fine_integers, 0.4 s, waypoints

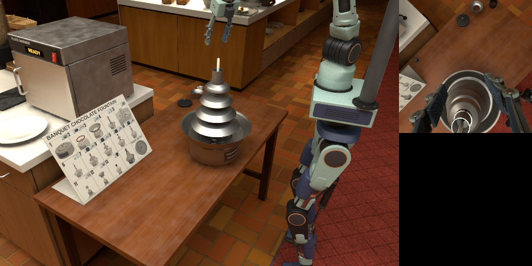R 521 8 514, 24 -23 -94, -69 -73 0, 70. Base. Camera 151 1313 923, 27 -80 -54, -95 -33 1
52108,753,51424,27676,-10970,4730,7038,0,0,0

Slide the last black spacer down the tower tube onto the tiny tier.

56661,-13272,48146,27489,-10126,6077,6918,5,-1,0
